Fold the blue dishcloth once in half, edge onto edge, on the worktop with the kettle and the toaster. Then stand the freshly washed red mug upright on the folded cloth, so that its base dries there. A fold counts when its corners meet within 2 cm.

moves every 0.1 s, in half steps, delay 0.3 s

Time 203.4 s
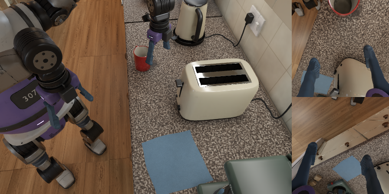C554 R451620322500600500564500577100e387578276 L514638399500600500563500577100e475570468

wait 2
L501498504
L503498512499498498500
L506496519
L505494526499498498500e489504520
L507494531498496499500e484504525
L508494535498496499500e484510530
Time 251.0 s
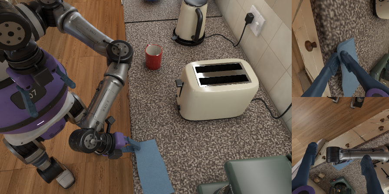C554 R442606323500600500564500577100e381570275 L493677318565573519570432521002e478626384

hold
hold
hold
hold
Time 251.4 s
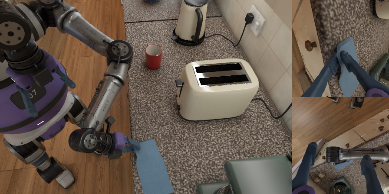C554 R442606323500600500564500577100e381570275 L493677318565573519570432521002e478626384

hold
hold
hold
hold
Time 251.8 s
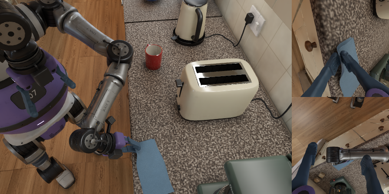C554 R442606323500600500564500577100e381570275 L493677318565573520570432521002e478626384

hold
hold
hold
hold
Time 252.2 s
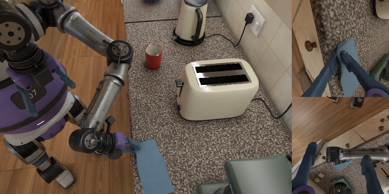C554 R442606323500600500564500577100e381570275 L493677318565573520570432521002e478626384

hold
hold
hold
hold
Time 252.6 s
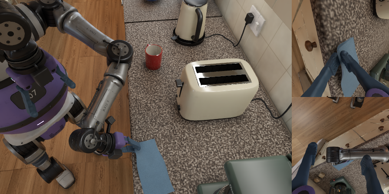C554 R442606323500600500564500577100e381570275 L493677318565573520570432521002e478626384

hold
hold
hold
hold
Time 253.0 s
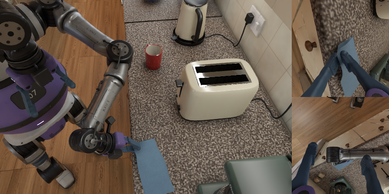C554 R442606323500600500564500577100e381570275 L493677318565573520570432521002e478626384

hold
hold
hold
hold
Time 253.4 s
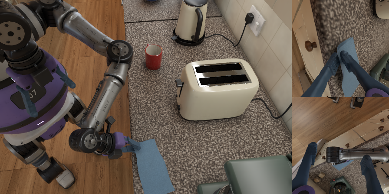C554 R442606323500600500564500577100e381570275 L493677318565573520570432521002e478626384

hold
hold
hold
hold
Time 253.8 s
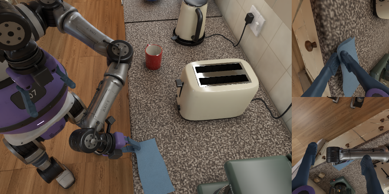C554 R442606323500600500564500577100e381570275 L493677318565573520570432521003e478626384

hold
hold
hold
hold
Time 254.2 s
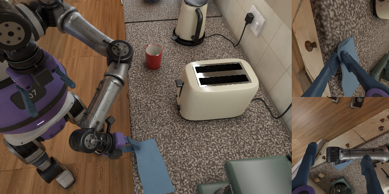C554 R442606323500600500564500577100e381570275 L493677318565573520570432521002e478626384

hold
hold
hold
hold
